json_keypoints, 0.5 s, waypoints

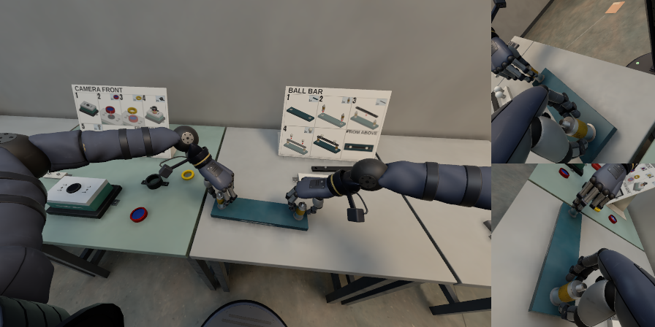R 437 -121 66, 0 0 -100, 25 97 0, 32, tips 15 23 124, 24 70 125, 6 70 125, -10 40 66, -21 39 59. L 439 140 67, 0 0 -100, 35 94 0, 32, tips 16 -23 125, 24 -70 126, 7 -71 125, -10 -41 66, -22 -40 59. Camera 130 12 556, 70 10 -71, 14 -99 0
{"right": {"points": [436.5, -121.1, 186.5, 430.5, -146.3, 66.4, 443.7, -95.7, 66.5], "thumb": [14.9, 22.7, 124.2], "index": [23.9, 69.9, 125.4], "middle": [6.2, 70.3, 125.4], "ring": [-10.0, 40.4, 66.2], "little": [-21.2, 38.9, 58.9]}, "left": {"points": [439.5, 139.9, 186.7, 448.6, 164.4, 66.6, 430.3, 115.3, 66.7], "thumb": [15.6, -23.1, 124.5], "index": [23.7, -70.5, 125.7], "middle": [6.7, -70.6, 125.1], "ring": [-10.0, -41.0, 65.7], "little": [-21.7, -39.7, 59.2]}}

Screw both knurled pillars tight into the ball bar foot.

{"right": {"points": [436.9, -121.1, 186.8, 447.2, -144.8, 66.7, 427.7, -96.4, 66.8], "thumb": [15.1, 22.4, 124.0], "index": [23.5, 69.8, 125.4], "middle": [6.2, 70.7, 125.9], "ring": [-10.1, 40.3, 66.0], "little": [-20.7, 39.0, 59.3]}, "left": {"points": [439.9, 140.1, 186.4, 431.7, 165.7, 66.5, 447.2, 115.5, 66.3], "thumb": [15.4, -22.5, 124.5], "index": [23.1, -70.3, 125.6], "middle": [6.7, -70.7, 125.1], "ring": [-10.0, -40.2, 65.8], "little": [-20.8, -38.7, 60.1]}}
